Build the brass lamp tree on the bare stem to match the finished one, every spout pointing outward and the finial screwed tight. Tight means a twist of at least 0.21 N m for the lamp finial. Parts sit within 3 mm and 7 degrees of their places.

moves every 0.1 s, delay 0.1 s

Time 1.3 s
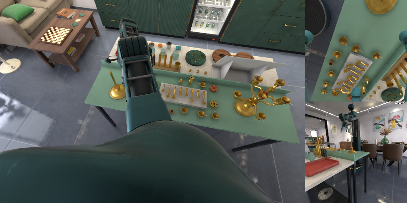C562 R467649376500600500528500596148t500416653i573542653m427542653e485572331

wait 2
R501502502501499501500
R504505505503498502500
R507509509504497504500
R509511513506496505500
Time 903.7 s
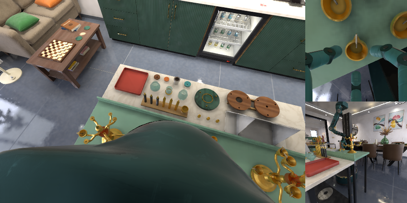C562 R487722261500600500522500402054t500465652i531518652m469518652e544632265

R500503500
R501506499
R501509499500499500500
R502510500
R502511500
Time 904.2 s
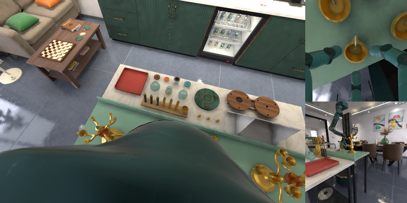C562 R487725261500600500522500403054t500465652i531518652m469518652e543633266

R501511500
R501511500
R501509500
R500507500
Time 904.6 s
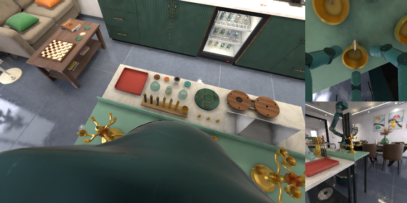C562 R488729261500600500522500403054t500465652i531518652m469518652e542634266

R499505500
hold
hold
hold
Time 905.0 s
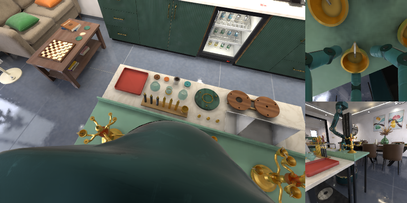C562 R488731261500600500523500403054t500465652i531518652m469518652e540634265

R500501500
R499501500
hold
hold
hold
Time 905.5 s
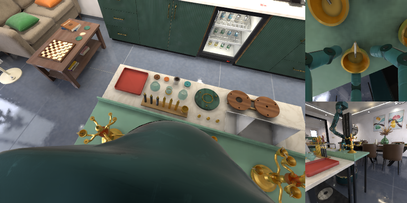C562 R487731261500600500523500403054t500465652i531518652m469518652e540635265

Rt500504500i496498500m504498500
hold
Ri496498500m504498500
Rt500504500i496498500m504498500
Ri496498500m501500500
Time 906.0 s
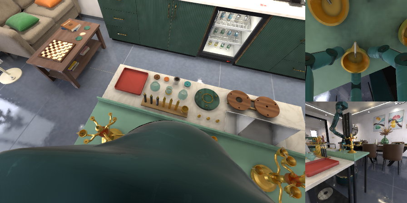C562 R487731261500600500523500403046t500469652i527515652m473516653e540635265

Rt500499501
Rt500499500i500500501m501499499
Rt500505498i494497498m508495497
Rt500511497i488493495m514492495
Rt500514495i483490492m518490493
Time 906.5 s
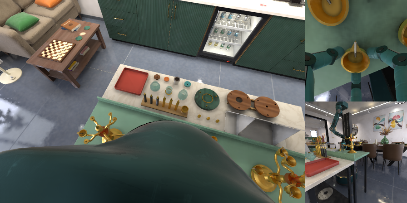C562 R487731261500600500523500403043t500469652i525514653m474515652e540635265

Ri484491493
R500499500
R500497500
R500495500
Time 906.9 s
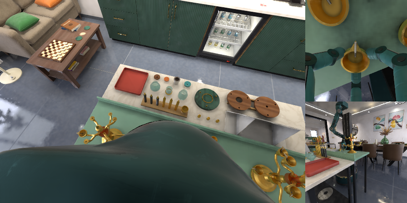C562 R487731261500600500523500403040t500470652i523513652m475514652e540635265

R500493500
R500491500
R499490500
R500490501
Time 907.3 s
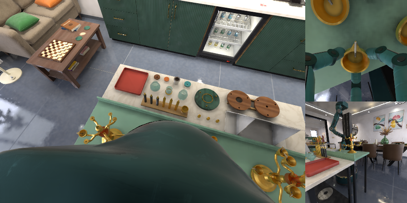C562 R487728261500600500523500403040t500470652i523513652m475514652e542634265

R500492501
R500494500
hold
R500499500
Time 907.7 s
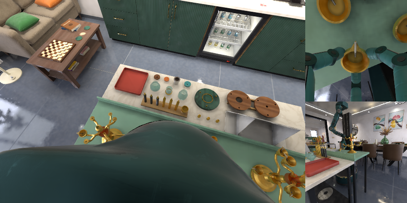C562 R487725261500600500522500403040t500470652i523513652m475514652e543633265

hold
hold
R500493500
R500488501500501500500
R500488501500503499500
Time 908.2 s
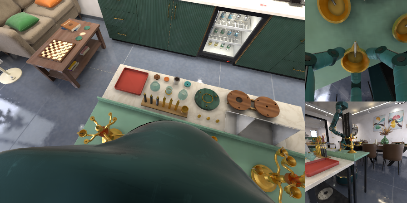C562 R487724261500600500523500403040t500470652i523513652m475514652e544633265

R499492501500507499500
R498492502499510499500
R497490503499512499500
R496488504500514499500
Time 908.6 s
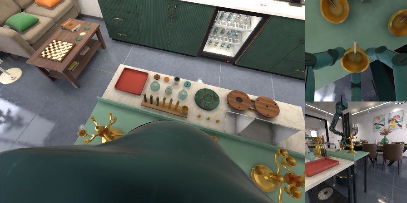C562 R487720261501600500514500401040t500470652i523513652m475514652e545633261

R495486506501515499500
R495485509501515499500i486491493
R494484510501515500500
R493484512501516500500
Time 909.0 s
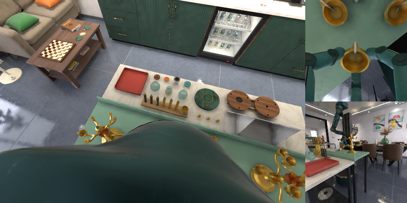C562 R485715264502600500493500400040t500470652i523513652m475514652e545634252

R493483514501516500500
R493481515502516500500i486491494m516490493
R492479516502516500500
R490477519501516500500i486491494m516490493
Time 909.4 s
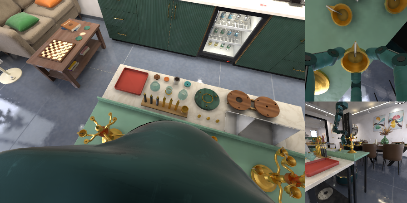C562 R483708270502600501471501404040t500470652i523513652m475514652e540636243

R488476522501516500500i486491493m516490493
R486474525502515501500i486491493m515490493
R485473529502514501500i486491493m515490493
R483473532501512501500i487491494m516490493
